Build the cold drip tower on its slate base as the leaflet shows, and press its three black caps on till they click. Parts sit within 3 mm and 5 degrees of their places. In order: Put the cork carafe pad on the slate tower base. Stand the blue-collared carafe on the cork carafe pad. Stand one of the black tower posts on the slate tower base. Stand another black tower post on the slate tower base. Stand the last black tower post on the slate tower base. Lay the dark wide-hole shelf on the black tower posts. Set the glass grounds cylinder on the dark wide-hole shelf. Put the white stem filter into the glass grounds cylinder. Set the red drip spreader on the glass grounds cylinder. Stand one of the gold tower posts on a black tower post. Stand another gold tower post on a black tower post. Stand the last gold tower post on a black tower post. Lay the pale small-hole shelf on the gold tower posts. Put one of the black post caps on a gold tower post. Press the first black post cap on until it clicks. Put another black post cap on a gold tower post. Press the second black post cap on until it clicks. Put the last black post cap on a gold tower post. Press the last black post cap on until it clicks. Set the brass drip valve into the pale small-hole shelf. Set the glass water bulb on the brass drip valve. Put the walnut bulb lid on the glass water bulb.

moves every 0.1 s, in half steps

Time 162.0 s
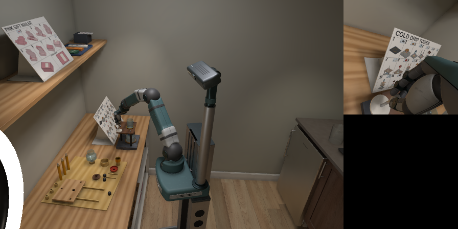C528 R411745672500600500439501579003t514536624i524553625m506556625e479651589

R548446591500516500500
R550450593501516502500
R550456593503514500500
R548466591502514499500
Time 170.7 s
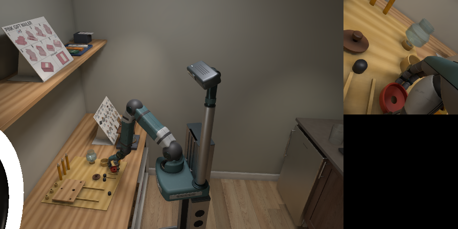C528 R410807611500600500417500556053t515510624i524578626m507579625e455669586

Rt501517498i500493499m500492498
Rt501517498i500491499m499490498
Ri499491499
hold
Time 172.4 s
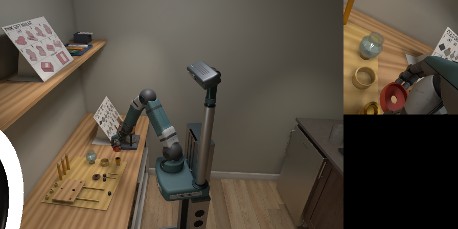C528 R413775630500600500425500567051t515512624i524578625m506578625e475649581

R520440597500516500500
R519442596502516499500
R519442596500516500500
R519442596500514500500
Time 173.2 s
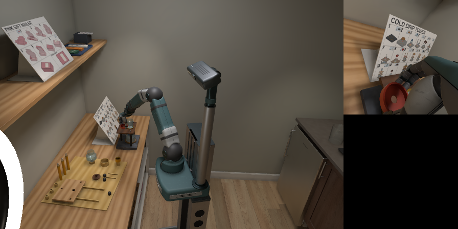C528 R421749672500600499444501583051t515512624i524578625m506578625e483650590

R522474609502512499500
R523484608500512500500
R521492602501512502500
R518500591501510502500
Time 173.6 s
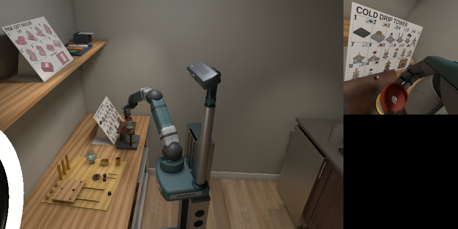C528 R425745694500600499451502587051t514512624i524577625m506578625e483658601

R513514560503506500500
R506524531t502517498
R503516510
hold
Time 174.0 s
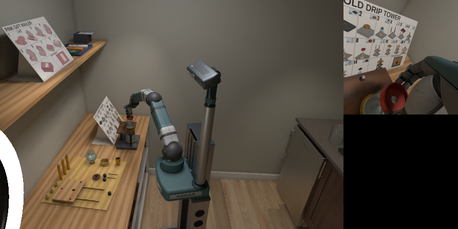C528 R427748703500600499454501589051t514512624i524577625m506578625e482664606

R503500500
hold
hold
R497504500
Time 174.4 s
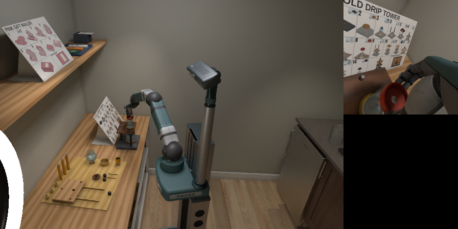C528 R427748703500600500454500589051t515512624i524578625m506578625e482664606

R496508501499498498500
R496510501
R498510501
R500508500
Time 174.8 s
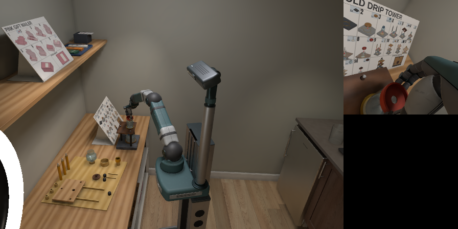C528 R426750703501600499453501588051t515512624i524578625m506578625e481666607

R500508500
R500510500
R500510500
R500508500
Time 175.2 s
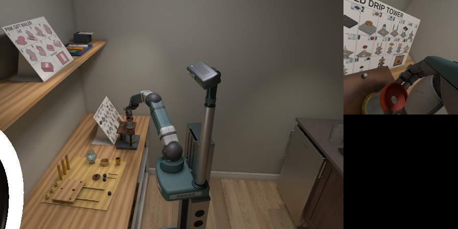C528 R426752703501600499453501588051t515512624i524578625m506578625e481666608

R500508500
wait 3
Rt501509499i500496499m500495499
Rt500501500i500499500m500499500
Rt500498500i500502500m500502500
Rt500497500i500504500m500504500
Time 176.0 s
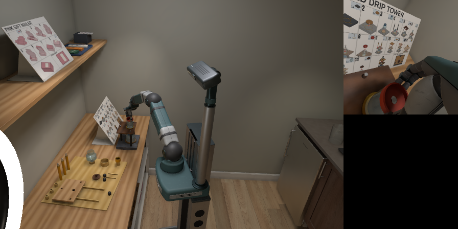C528 R426753703501600499453501588054t515510624i524578625m506579625e481667608

Rt500492500i500511500m500510500
Rm500509500
Rt500497500
hold
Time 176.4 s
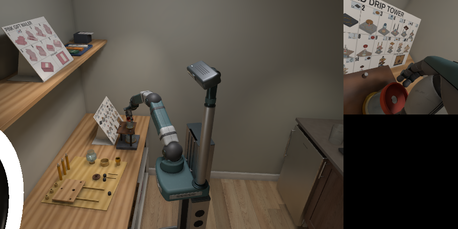C528 R426753703501600499453501588070t515503624i524588625m506588625e481667608

hold
hold
R500510500
R500520500
R500524500
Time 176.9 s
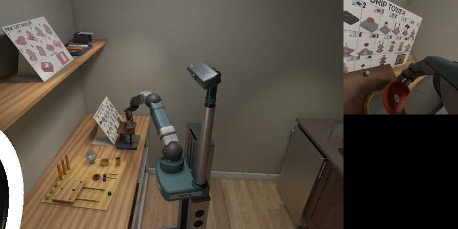C528 R426756703501600499453501588071t515504624i524589625m506589625e481668608

R500518500
R500510500
hold
hold
R500500500t500506500i500494500m500495500
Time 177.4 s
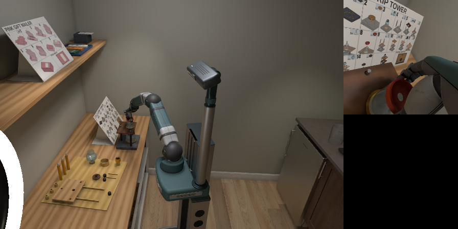C528 R426758703501600499453501588071t515504624i524589625m506589625e480669609

hold
Rt500505500i500494500m500495500
Rt500505500i500495500m500495500
Ri500495500m500495500
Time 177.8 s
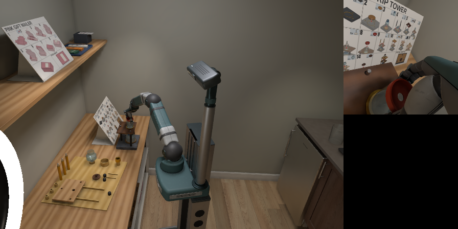C528 R426758703501600499453501588058t515510624i524582625m506583625e480669609

Rt500504500i500495500m500495500
Rt500499500i500495500m500495500
Ri500495500m500495500
Ri500501500m500498500
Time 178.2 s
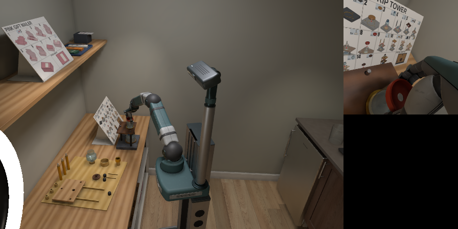C528 R426758704501600499453501588052t515510624i524576625m506577625e480669609

Rt501509500i499498500m500498500
Rt501518498i499495499m500496498
Rt501522497i499490499m500492498
Rm500491497
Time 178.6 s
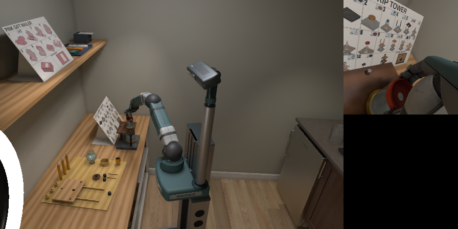C528 R426758703501600499453501588048t515514624i524577625m506577625e480669609

Rt501520496i499488498m500489497
Rt502520497
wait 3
R500498500
R500496500
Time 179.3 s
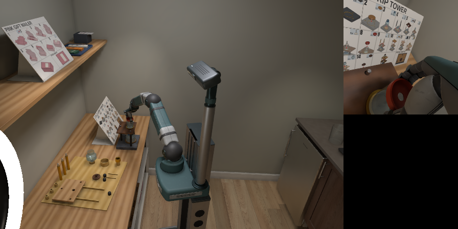C528 R426758703501600499453501588048t515514624i524576625m507577625e480669609

hold
R500496500
hold
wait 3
R503498500
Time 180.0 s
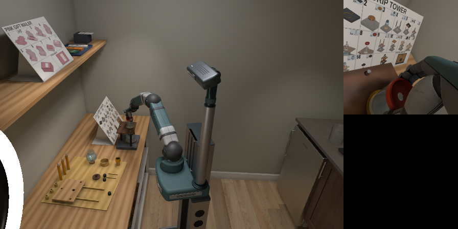C528 R426758704501600499453501588048t515513624i524576625m507577625e480669609

hold
R503500500
R500502500
hold
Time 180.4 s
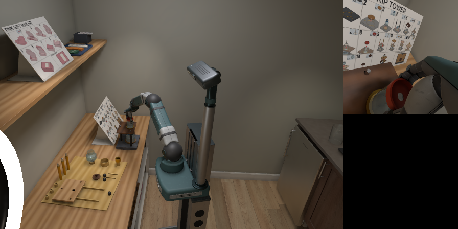C528 R427758704501600499453501588048t515513624i524576625m507577625e480669609

R500502500
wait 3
Rt500511499i499495499m500495499
Rt501500500i500500501m500499500
Rt500498500i500502500m500502500
Rt500496500i500504500m500504500
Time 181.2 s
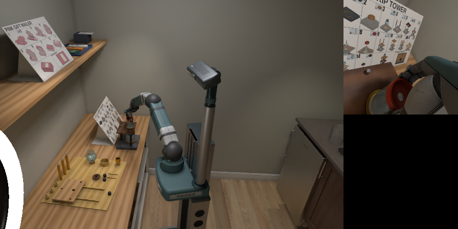C528 R427758704501600499453501588050t515512624i524577626m507577625e480669609

Rt500491500i500512500m500511500
Ri500512500m500511500
R500498500t500496500i500507500m500507500
hold
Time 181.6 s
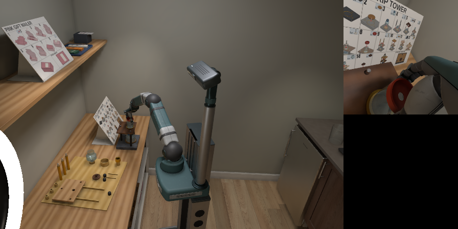C528 R427758704501600499453501588071t515504624i524589626m507589625e480669609

hold
hold
R502478499
R500456497
R493442490500498500500
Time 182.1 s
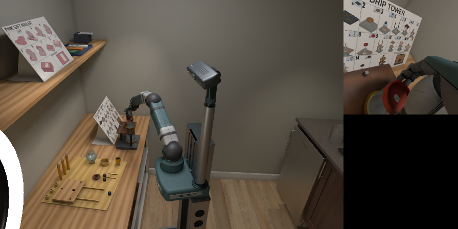C528 R427754704501600499453501588070t515504624i524589626m507589625e481667608

R482446479500496500500t500506500i500496500m500494500
R461470454500490500500t500512500i500490500m500488500
R440496427500486500500t500512500i500490500m500488500
R428508411500482500500t500511500i500489500m500488500
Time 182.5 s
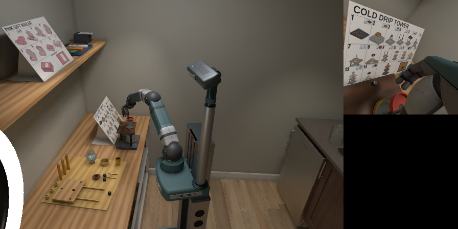C528 R421747697501600499449501586055t515512625i524582626m507581625e479661602

R424508409500482500500t500509500m500495500
R426510411500482500500t500502500i500494500m500495500
R426510411500482500500t500503500i500495500
R424510409500482500500i499497499
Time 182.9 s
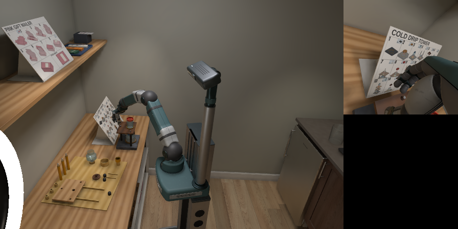C528 R404749676501600500436501577037t515520625i524572626m507571625e474658594

R424508409498482501500t501509499i499495499m500496499
R426508411498482501500t500503499i500498499m500498499
R426510408500480500500t500499500i500501500m500501500
R426510408500480500500m500502501
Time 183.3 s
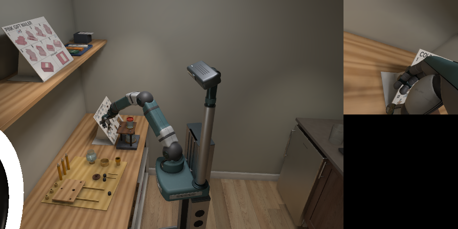C528 R388751657501600500426501567029t515525624i524569625m507569625e469657588

R424508409500482500500
R424510409498482501500
R424510409500480500500
R426510408500480500500
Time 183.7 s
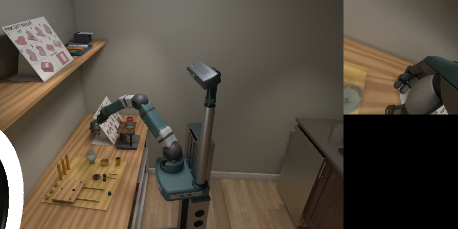C528 R373753639501600500417501556033t515523624i523570625m507571626e462658582

R426510408498482501500
R427514410498482501500
R427516410500482500500
R427518410500482500500
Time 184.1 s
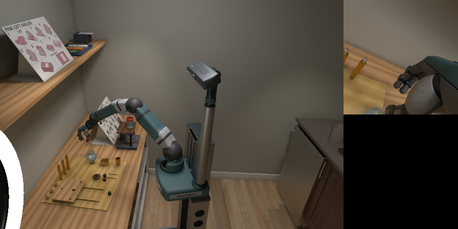C528 R358756620501600500410501544033t515523624i523570625m507571626e454662576

R428520411500482503500
R427524410500484503500
R428526411498484501500
R428526411500484500500
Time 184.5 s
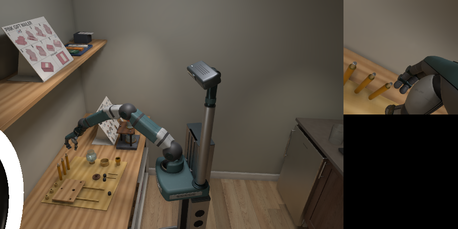C528 R344760604500600500406501534033t515523624i523570625m507571626e446670570

R431528412500484500500
R435528416501486502500
R442528426500488503500
R460530450500492503500
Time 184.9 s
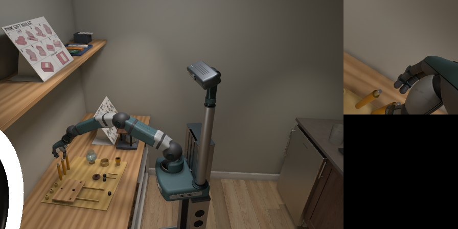C528 R328767585501600500403501523033t515523624i523570625m507571626e437681564

R481530474500496500500
R493520490
hold
hold
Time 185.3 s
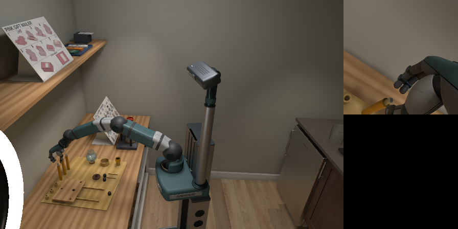C528 R326771582501600500402501521033t515523624i523570625m507571626e435686563

hold
R501516502
R501532502501500502500
R501542502
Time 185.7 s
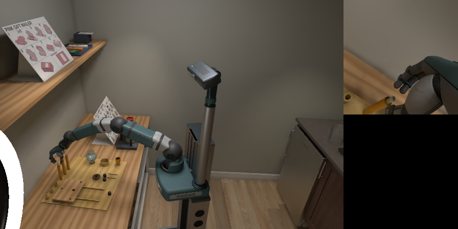C528 R326774582500600500402500521033t515523624i523570625m507571626e435687563

R500542500
R500542500
R498538501
R500534500
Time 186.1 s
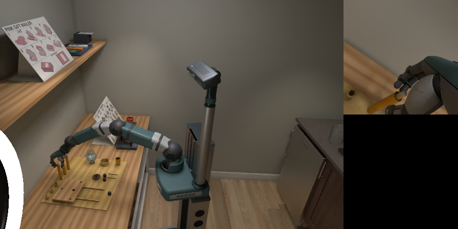C528 R326783582500600500402500521033t515523624i523570625m507571626e433692564

R500526500
R500516500
hold
hold
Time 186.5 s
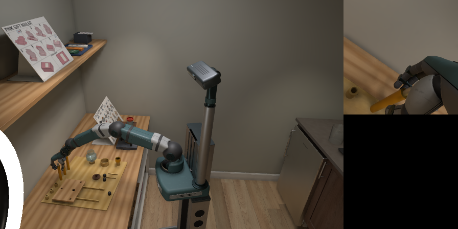C528 R326787582500600500402500521033t515523624i523570625m507571626e432695564

Rt500505500i500496500m500494500
hold
Rt500505500i500496500m500494500
Rt500504500i500496500m500494500
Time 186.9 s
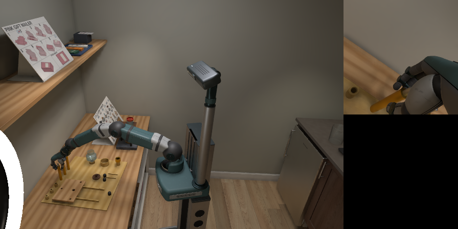C528 R326787582500600500402500521022t515528624i523566625m507564626e432695564

Rt500504500i500496500m500494500
Rt500504500i500496500m500494499
Rt500504500i500496500m500494499
Rt499500500i500496500m500499500
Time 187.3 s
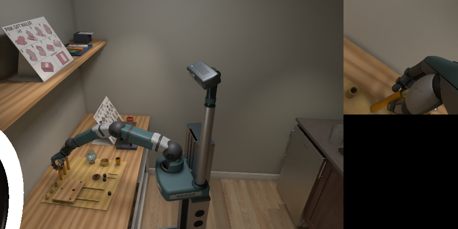C528 R326787582500600500402500521014t516531625i523561625m507559626e432695564

Ri500496500
Ri500496500
Ri500496500
Ri500495500
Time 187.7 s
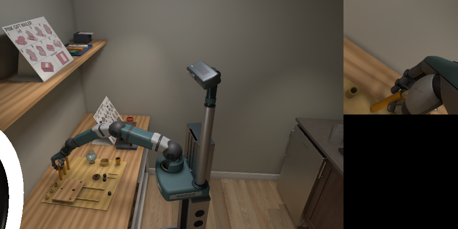C528 R326787582500600500402500521014t515530625i524557626m507559626e432695564

Rt501506499i500499500m500497499
Rt502513496i499497498m499494497
Rt502518494i498495497m499492496
Rt501514496m499493497
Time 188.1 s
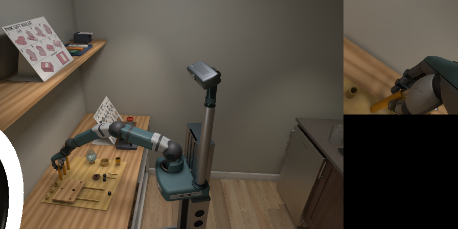C528 R326787582500600500402500521010t515533624i523557625m506558625e432695564

Rt501512497i499494498
hold
hold
hold
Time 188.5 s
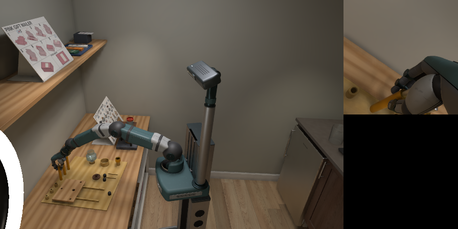C528 R326787582500600500402500521010t515533624i524557625m506558625e432695564

R502478499
R506454501
R527436512500502500500
R554428525500506500500
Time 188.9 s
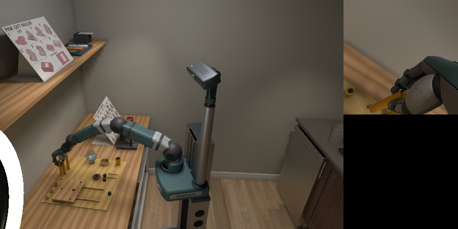C528 R329777584500600500402500522010t515533624i524557625m506558625e435687564

R568424531500508500500t500514496i499493498
R572426533500508500500t501516495i498492497m500492496
R574430539499508498500t501517494i498491497m500491496
R574432545499510498500
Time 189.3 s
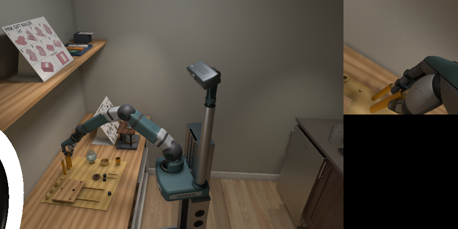C528 R345762591499600500404499528009t515533624i524556625m506558625e446667565

R573438558499512498500
R570446567499514498500
R564458579500516497500
R559468588500516497500
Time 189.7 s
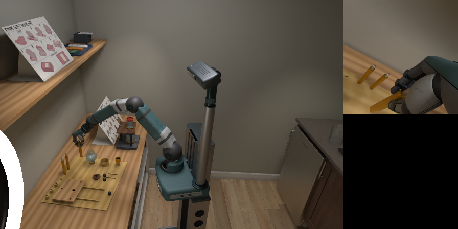C528 R357752603499600500407499537009t515533624i524556625m506558625e457656568

R554476595500518500500
R552484599500520500500
R550486600500520500500
R548488601502518499500
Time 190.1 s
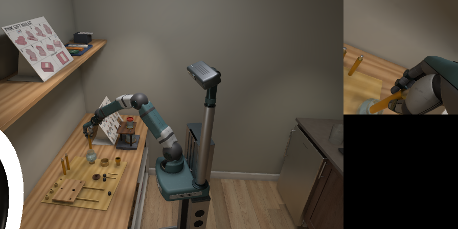C528 R369748625499600500414499551009t515533624i524556625m506558625e463653574

R548488601502518499500
R548488601500518500500
R548488601500518500500
R548488601500518500500
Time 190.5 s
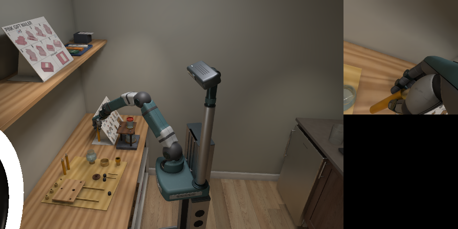C528 R379745646500600500421500562009t515533624i524556625m506558625e467654582

R551488602500518500500
R550488600500518500500
R550488600500518500500
R550488600500516500500
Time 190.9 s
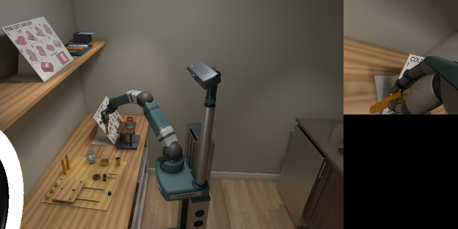C528 R390743667500600500430500572009t515533624i524556625m506558625e470657589

R551488602502516499500
R551488602503516500500
R550488600501516502500
R549488598500516500500
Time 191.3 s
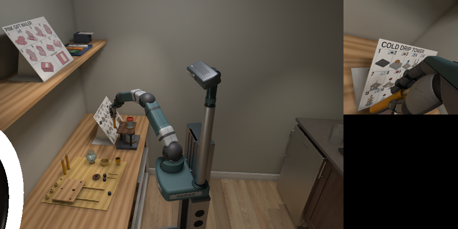C528 R400740688500600500439500580009t515533624i524556625m506558625e472663598

R545490594500514500500
R540494580500512500500
R528508554503508500500
R516520528
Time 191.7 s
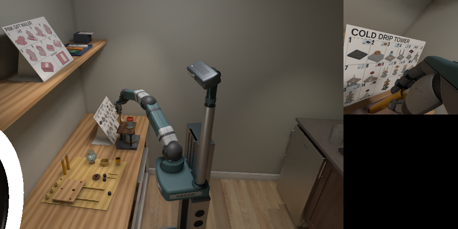C528 R407741702500600500445500584009t515533624i524556625m506558625e473671607

R507516510
R502506503
hold
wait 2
R498502501
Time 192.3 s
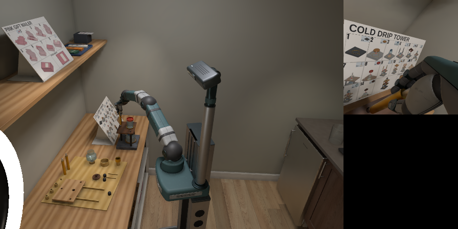C528 R407743703500600501445499584009t515533624i524556625m506558625e473672608

R497508502498502501500
R497510502t500516494i498491496
R497510500
R499510498
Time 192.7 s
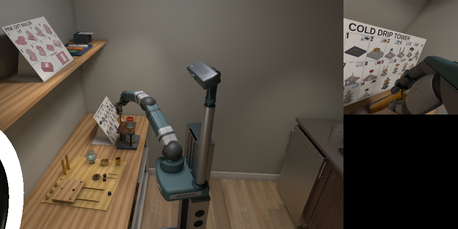C528 R407744704499600500446499584009t514533624i523556625m506558625e473674608

R502510499
R500510500
R500510500
R500510500
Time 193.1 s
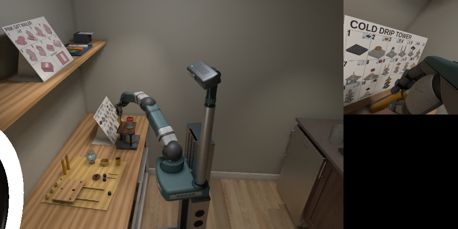C528 R407747703499600500446499584009t514533624i523556625m506558625e473674609

R500510500
R500508500
hold
hold
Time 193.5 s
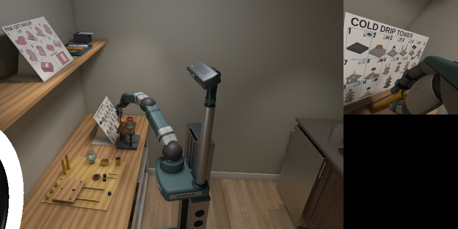C528 R407749704499600500446499584009t514533624i523556625m506558625e473675609

hold
R502500499t501509498i499496499m500495498
Rt500501500i500499500m500499500
Rt500498500i500502500m500502500
Rt500497500i500504500m500504500
